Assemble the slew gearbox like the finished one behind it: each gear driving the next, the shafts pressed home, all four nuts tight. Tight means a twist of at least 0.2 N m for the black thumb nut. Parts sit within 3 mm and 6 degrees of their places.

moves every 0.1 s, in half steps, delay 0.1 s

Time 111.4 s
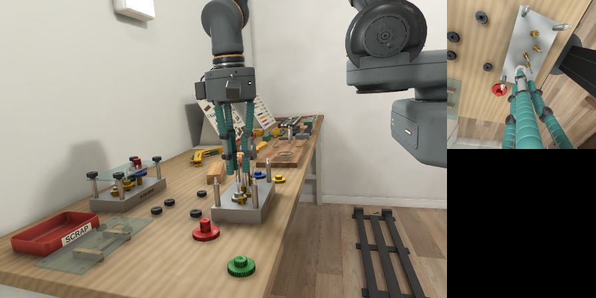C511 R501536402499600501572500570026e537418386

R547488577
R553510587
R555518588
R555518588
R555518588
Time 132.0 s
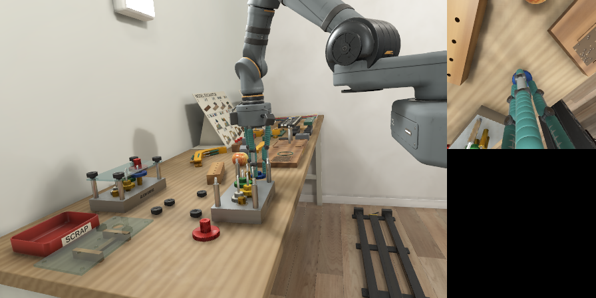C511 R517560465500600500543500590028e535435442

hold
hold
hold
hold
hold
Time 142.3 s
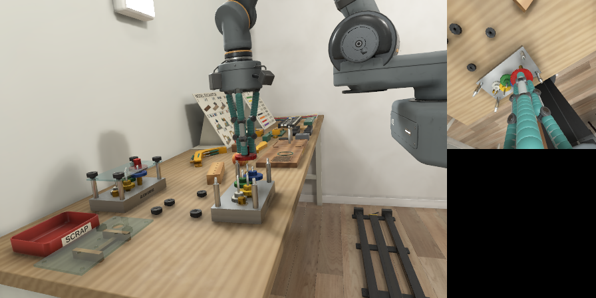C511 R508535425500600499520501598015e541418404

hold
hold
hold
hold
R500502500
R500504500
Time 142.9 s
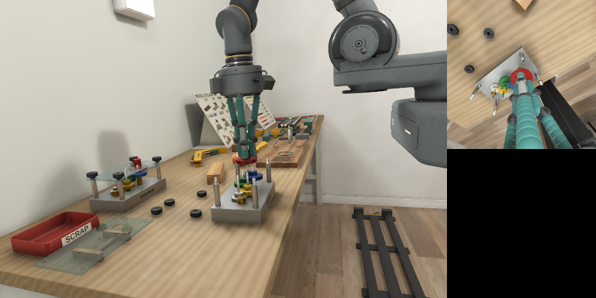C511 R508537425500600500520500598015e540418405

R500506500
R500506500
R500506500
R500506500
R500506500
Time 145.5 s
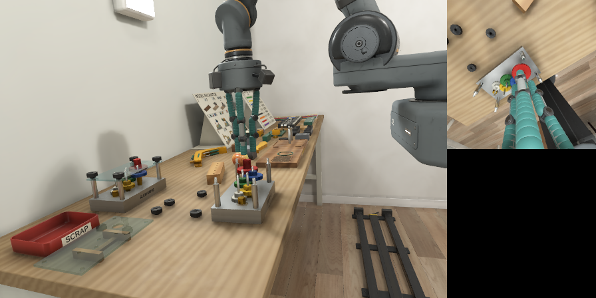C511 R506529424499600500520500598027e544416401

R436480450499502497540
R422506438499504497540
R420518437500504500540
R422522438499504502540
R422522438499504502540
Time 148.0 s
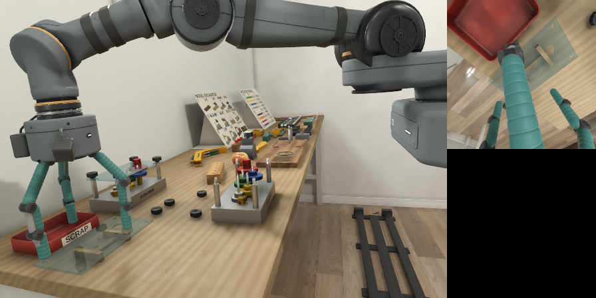C511 R433554365500600500535500594128e491471371

R500528500
R500532500
R500528500
R498518499
hold
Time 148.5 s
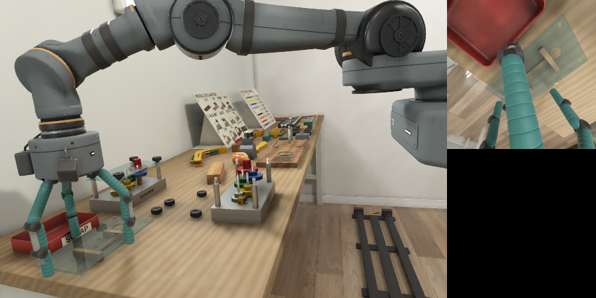C511 R434561365500600500535500594128e490475371

hold
hold
R500500500500500500479
hold
hold
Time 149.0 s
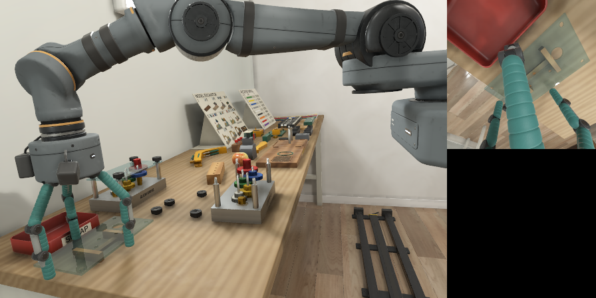C511 R433562365500600500535500594124e490475371

hold
hold
hold
hold
hold
R500480500
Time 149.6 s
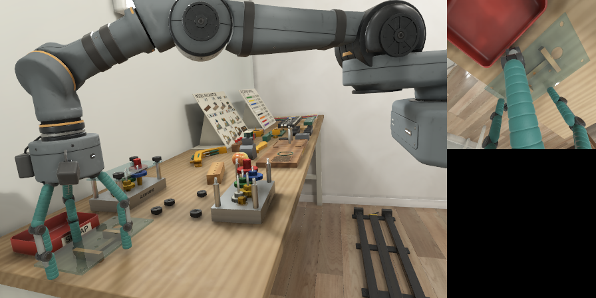C511 R433562365500600500535500594117e490475371

R500458500
R504436502
R509424505500498500500
R528432515
R548448526
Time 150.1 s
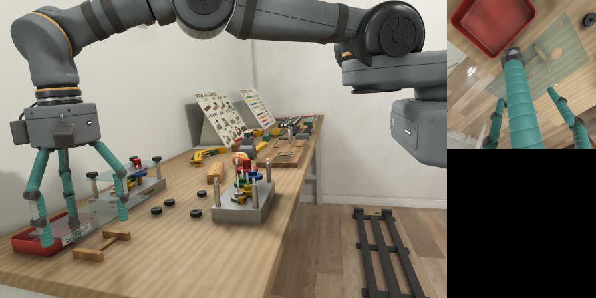C511 R435547366499600500534500594117e492467372

R561464535
R572478539
R577488539
R577488539502498496500e545442513
R576488541e545450513
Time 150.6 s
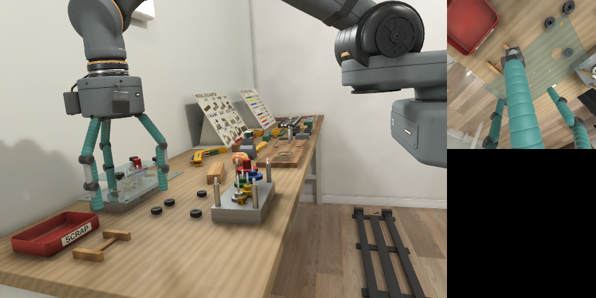C511 R452539376499600500534501594117e505441377

R577488539e545454517
R576488541e545458517
R573488542499498497500
R574488540
R574488540
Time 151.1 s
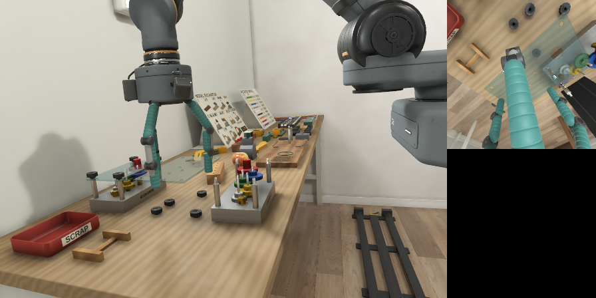C511 R473536387499600500532501595117e519427382

R574488540
R574488540
R574488540
R572490539502498496500
R563508534
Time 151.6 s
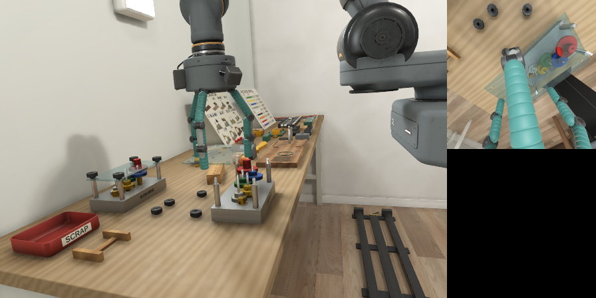C511 R493533398499600500532501595117e534419388

R553530528
R532538517499500497500
R512534507
R504518502
hold
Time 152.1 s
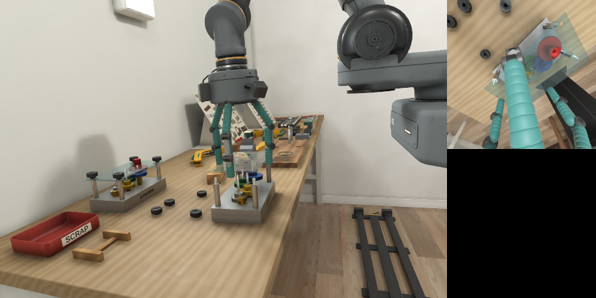C511 R503540404500600500531500595117e535419392

hold
R500500500
hold
hold
R500502500
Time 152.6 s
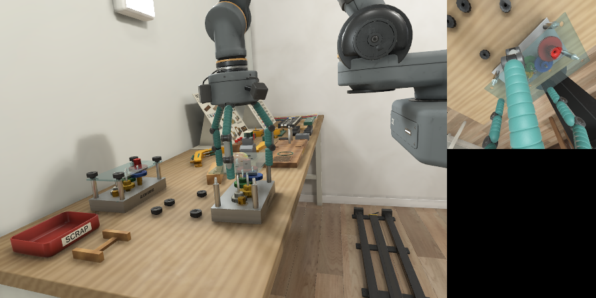C511 R503541404500600500531500595117e535419392

R500506500
R500508500
R500510500
R500510500
R500508500
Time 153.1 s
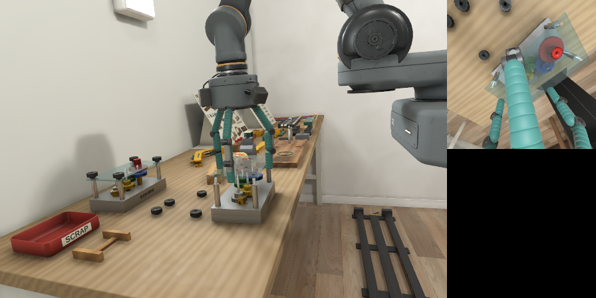C511 R503543404500600500531500595117e533420393

R500508500
R502510501
R502510501
hold
hold
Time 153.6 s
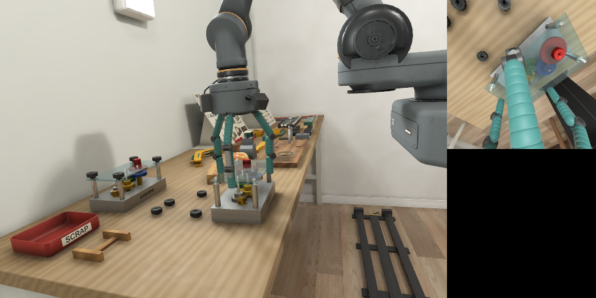C511 R503545404500600500531500595117e531421394

hold
R498506499
R498510499
R500506500
R500502500
hold
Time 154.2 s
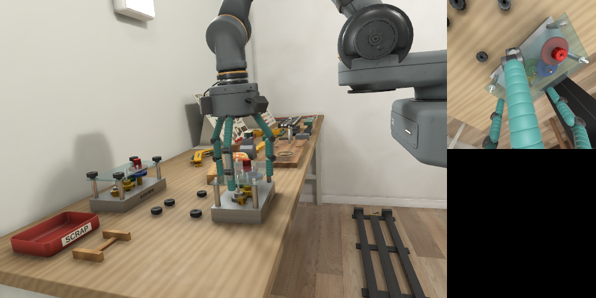C511 R503546404500600500531500595117e530421394

hold
R500500500500500500500
hold
hold
hold
R500500500500500500511
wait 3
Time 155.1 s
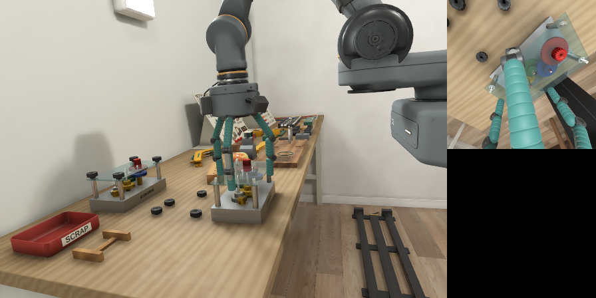C511 R503546404500600500531500595121e530421394

hold
hold
R500494500
R500476500
R498450499
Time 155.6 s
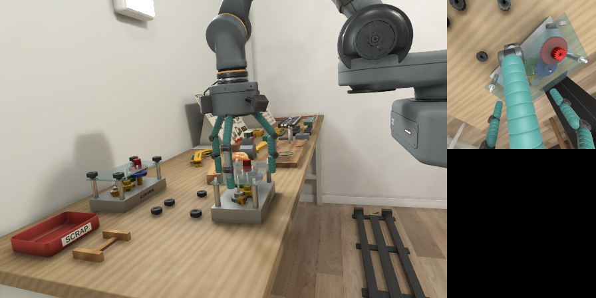C511 R503545404500600500531500595128e530421394

R497422501
R485414499500488500460
R451434494500460500460
R419466490499438497460
R401498490499430497460
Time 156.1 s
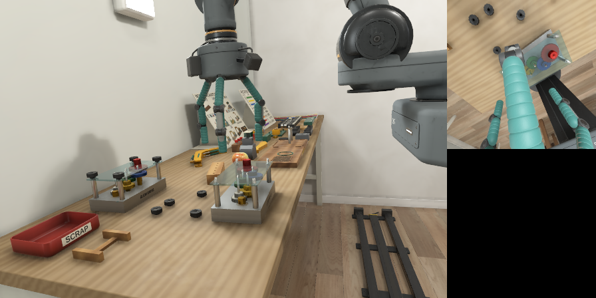C511 R493526403500600500504500600117e538417391

R405526490500428500460
R431558493499428502460
R457580495499440502460
R479590498499468502460
R494580499498490504463
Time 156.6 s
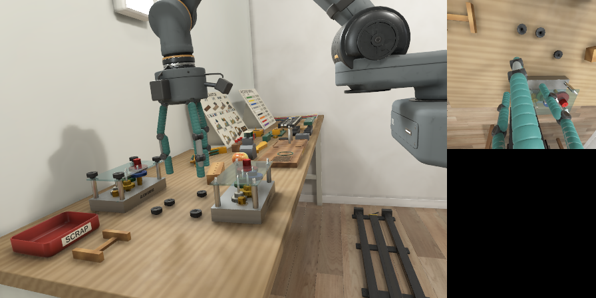C511 R477539401501600500452500588077e521426393

R501558498
R502534501
R500514500
R500504500
hold
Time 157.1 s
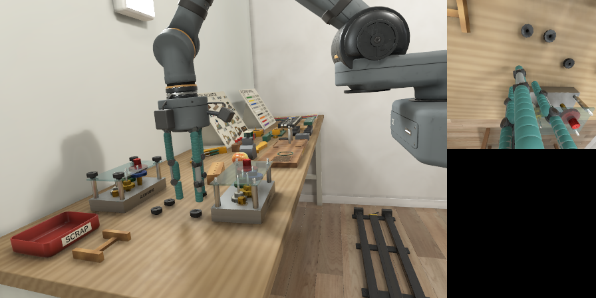C511 R477551401500600500451500587044e514432395

hold
R500512500
R502524501
R502536501
R502542501
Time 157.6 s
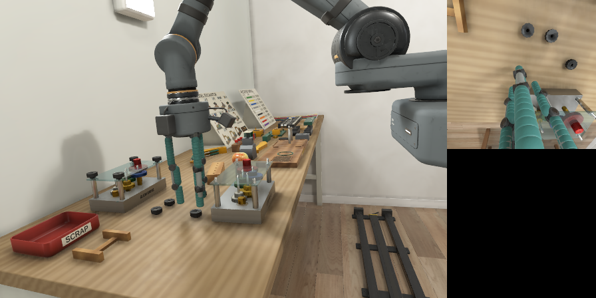C511 R477554401500600500451500587044e512433395

R500536500
R500522500
R500508500
hold
R500500500
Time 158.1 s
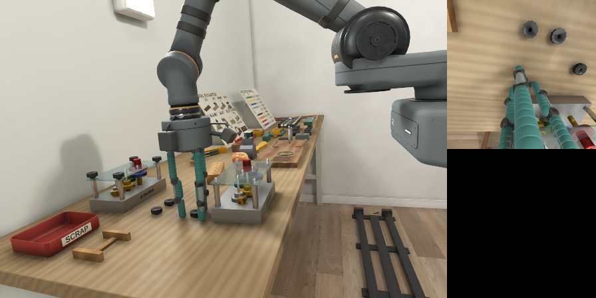C511 R477561401500600500451500587044e508438396

R500500500500500500460
R500500500500500500460
R500500500500500500460
R500500500500500500462
hold
hold
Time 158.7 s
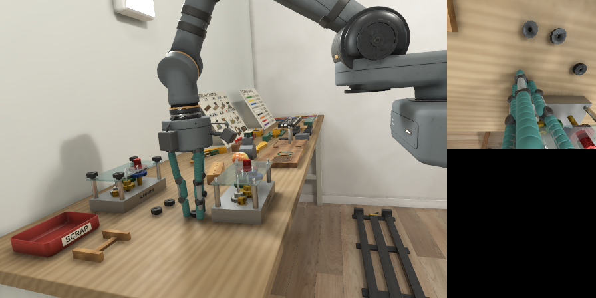C511 R477561401500600500451500587025e508438396

hold
hold
hold
hold
R500482500
R500458500500494500500
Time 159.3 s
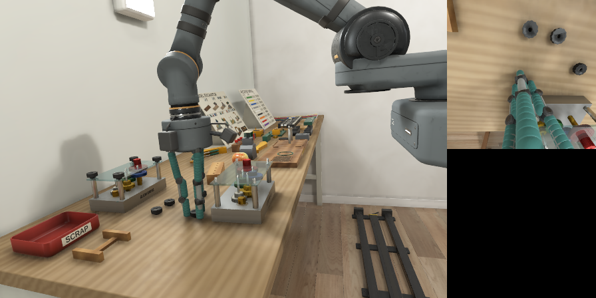C511 R477561401500600499451500587024e508438396

R500430500501466498500
R500410500501436498500
R508402498500424500500
R523408492498420499500
R552436480499420497500
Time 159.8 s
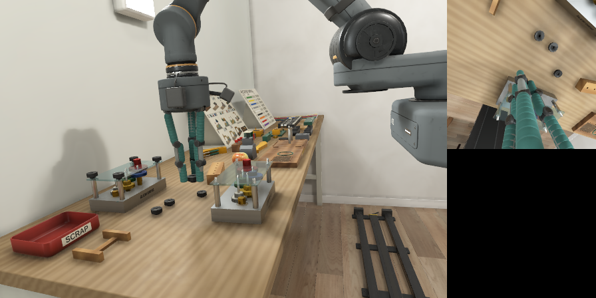C511 R478538401499600500416499555024e520427395

R577466471501420498500
R590486464501420498500
R594496464499420497500
R588508468499420497500
R573518474499420497500
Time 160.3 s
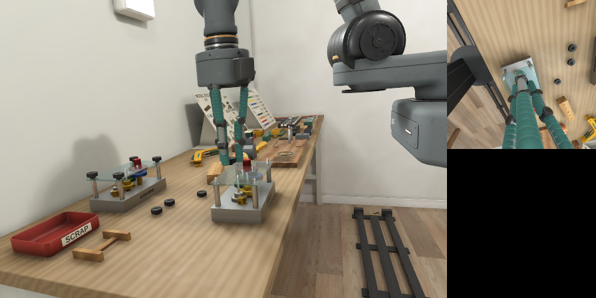C511 R500532392498600500402499481024e540416392

R546526482499420497500
R520528493499426497500
R505518498499456497500
hold
R501498498500498500500
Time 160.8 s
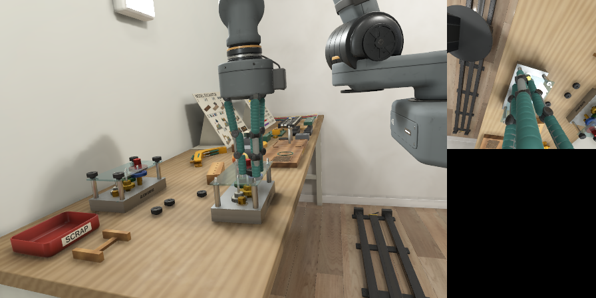C511 R509537389500600500429500430024e543416393

hold
hold
R499502502
R501504503
R500506500
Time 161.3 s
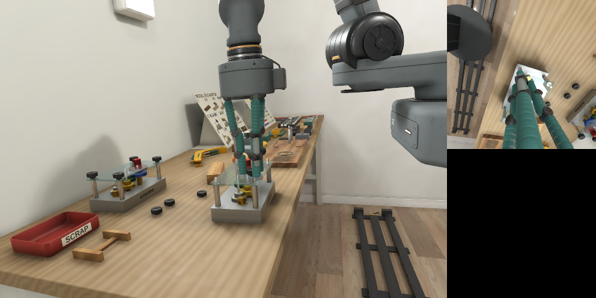C511 R509537389500600500429500430024e543416393

R500506500
R500506500
R500506500
R500504500
hold
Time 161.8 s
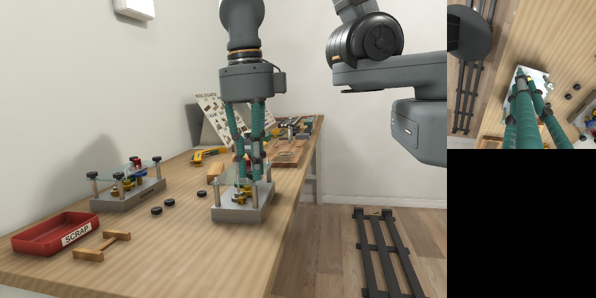C511 R509539389500600500429500430024e541416393

hold
R500504500
R500508500
R500506500
R500504500
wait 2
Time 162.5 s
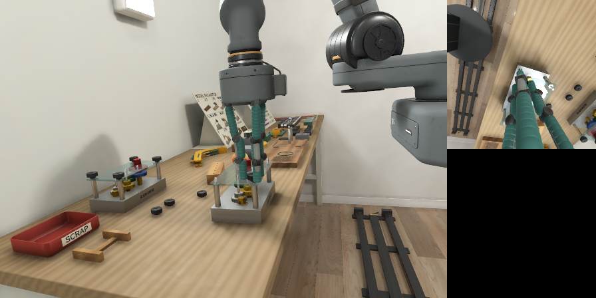C511 R509540389500600500429500430024e540417393

R500500500
hold
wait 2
R500502500500548500504
R500504500500596500500
R500504500500614500500
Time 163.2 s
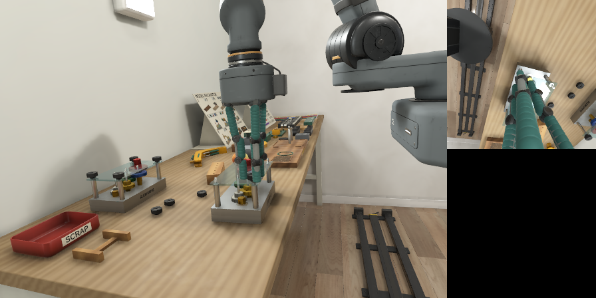C511 R509540389500600500419500441024e541417392

R500504500500614500500
R500504500500614500500
R500504500500614500500
R500504500500614500500
R500504500500614500500
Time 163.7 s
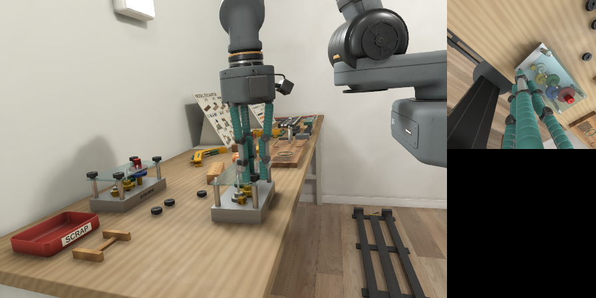C511 R509540389500600500410500543024e540416389

R500504500500614500500
R500504500500616500500
R500504500501614498500
R500504500501614498500
R500504500500614500500
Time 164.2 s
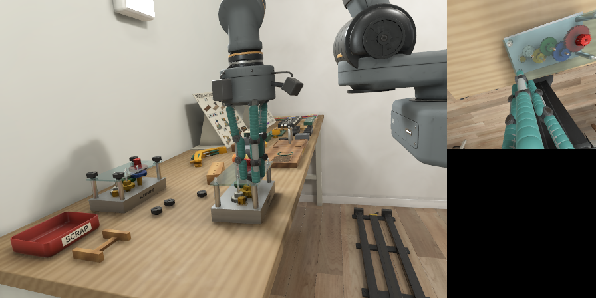C511 R509540389500600500496500600024e540416385

R500504500500614500500
R500504500500616500500
R500504500500616500500
R500504500500614500500
R500504500500614500500
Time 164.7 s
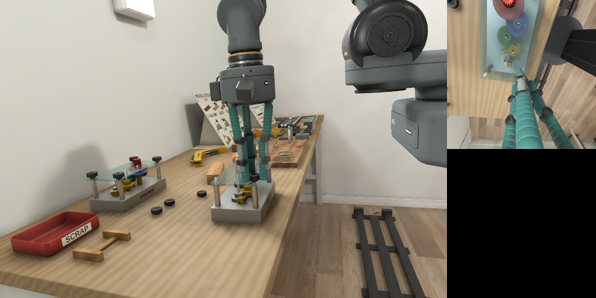C511 R509540389500600500587500549024e540417382

R500504500500614500500
R500504500500614500500
R500504500500614500500
R500504500501614498500
R500504500501614498500
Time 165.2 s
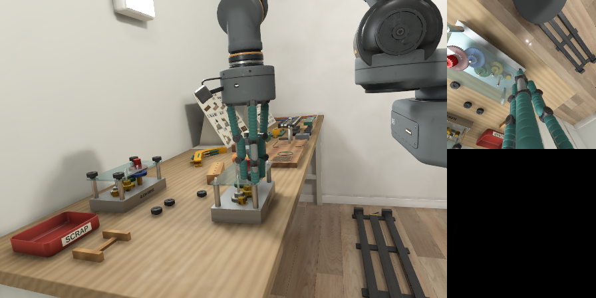C511 R509540389500600500584500446024e540418378

R500504500500608500500
R500504500500566500500
R500504500500522500500
R500504500500504500500
hold
